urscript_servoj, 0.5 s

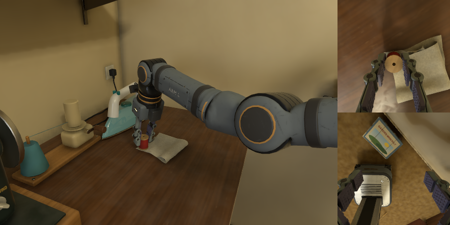R joints 25 0 90 0 -115 0, 532 -217 -21, 0 0 -100, 0 -100 0, 106. L joints 61 20 36 10 -82 -1, 701 434 40, 26 7 -96, 26 -96 0, 29. Torso joints 593. Camera 76 600 406, 85 -34 -40, -37 -93 1
servoj([0.4427, 0.0012, 1.5679, 0.0013, -2.0091, 0.0009]) # right
rq_move(0) # right
servoj([1.0647, 0.3541, 0.6222, 0.1773, -1.4299, -0.0230]) # left
rq_move(185) # left
set_torso([0.593])

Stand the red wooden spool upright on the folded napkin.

servoj([1.0674, 0.3538, 0.6189, 0.1768, -1.4309, -0.0236]) # left
rq_move(130) # left
